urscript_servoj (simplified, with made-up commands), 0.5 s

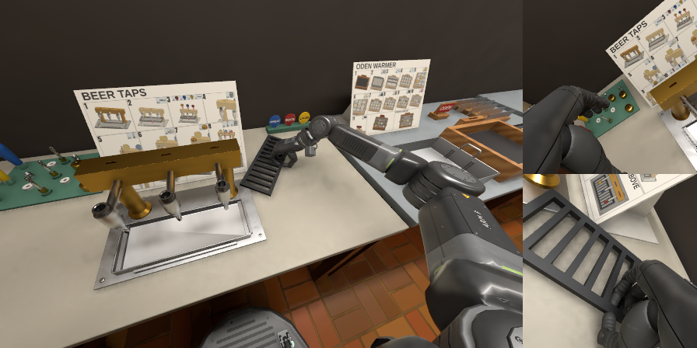R joints 80 53 -72 80 97 -57 -33, 596 -265 -5, 0 0 -100, 60 80 0, 0, tips 17 35 106, 19 56 107, 7 45 63, -10 43 56, -22 41 51. L joints 125 64 -53 109 93 -116 44, 391 320 379, 0 0 -100, -100 0 0, 96, tips 15 12 123, 21 -106 124, 4 -106 125, -13 -107 122, -28 -104 102. Torso joints 175. Base. Head -17 38. Camera 163 -25 474, 64 -23 -74, -29 -95 5
right: servoj([1.3991, 0.9163, -1.2601, 1.3983, 1.6945, -1.0016, -0.5780])
right: rq_move(254)
right: set_thumb([0.017, 0.035, 0.106])
right: set_index([0.019, 0.056, 0.107])
right: set_middle([0.007, 0.045, 0.063])
right: set_ring([-0.010, 0.043, 0.056])
right: set_little([-0.022, 0.041, 0.051])
left: servoj([2.1806, 1.1129, -0.9309, 1.9019, 1.6318, -2.0259, 0.7745])
left: rq_move(0)
left: set_thumb([0.015, 0.012, 0.123])
left: set_index([0.021, -0.106, 0.124])
left: set_middle([0.004, -0.106, 0.125])
left: set_ring([-0.013, -0.107, 0.122])
left: set_little([-0.028, -0.104, 0.102])
set_torso([0.175])
set_base([0.000, 0.000, 0.0000])
set_head([-0.3017, 0.6593])

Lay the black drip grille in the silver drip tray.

right: servoj([1.4123, 0.9220, -1.2562, 1.4116, 1.6921, -1.0137, -0.5645])
right: rq_move(255)
right: set_thumb([0.018, 0.043, 0.102])
right: set_index([0.021, 0.049, 0.103])
right: set_little([-0.021, 0.041, 0.051])
left: servoj([2.2218, 1.1216, -0.9752, 1.8993, 1.6460, -2.0107, 0.7734])
set_torso([0.173])
